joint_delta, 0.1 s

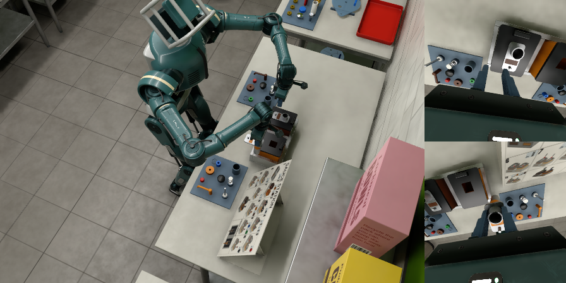R joints 91 40 -84 98 -88 96 58, 474 -168 255, 0 0 -100, 0 -100 0, 28. L joints 82 30 -84 92 -97 93 62, 487 112 190, 1 0 -100, 0 -100 0, 30. Torso joints 446. Base. Camera 664 -1018 1679, -22 46 -86, 91 41 -2

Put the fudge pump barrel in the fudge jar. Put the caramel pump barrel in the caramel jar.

R501500500500500501500472 L481578498593494491515500
